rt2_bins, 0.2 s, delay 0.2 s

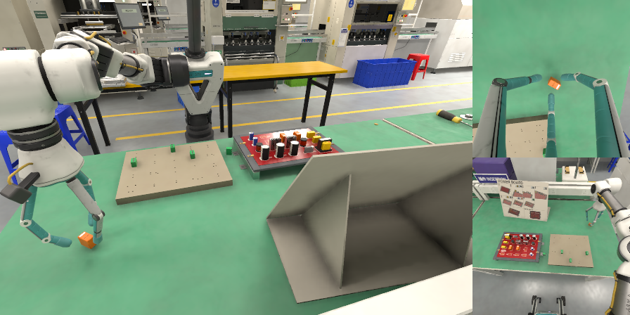R 835 -360 26, 0 0 -100, -66 -75 0, 47, tips 0 -30 200, 27 15 199, -26 15 200. Base. Camera 1229 -176 398, -81 26 -53, 30 95 0

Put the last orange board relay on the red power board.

0 128 128 126 128 128 128 234 128 129 128 123 125 128 131 126 128 128 128 128
